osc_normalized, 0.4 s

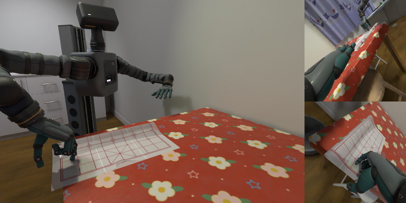R 186 -472 700, -9 -13 -99, 63 76 -16, 41, tips 15 9 124, 16 87 125, 6 44 74, -10 40 66, -22 39 59. L 374 84 715, 1 -45 -89, -2 89 -45, 29, tips 56 -104 75, 27 -143 97, 5 -153 102, -17 -145 97, -39 -121 88. Camera 552 -791 978, -25 93 -26, 97 25 -1

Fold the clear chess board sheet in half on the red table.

[-0.046, -0.056, 0.013, 0.113, -0.109, -0.116, 0.19, 0.000, 0.000, 0.000, -0.004, -0.013, 0.001, 0.000, 0.000, 0.000, 0.000, 0.000, 0.000, 0.000, 0.000, 0.000, -0.125, -0.386, -0.010, 0.000, 0.000, 0.000, 0.39, 0.000, 0.000, 0.000, 0.000, 0.000, 0.000, 0.000, 0.000, 0.000, 0.000, 0.000, 0.000, 0.000, 0.000, 0.000]
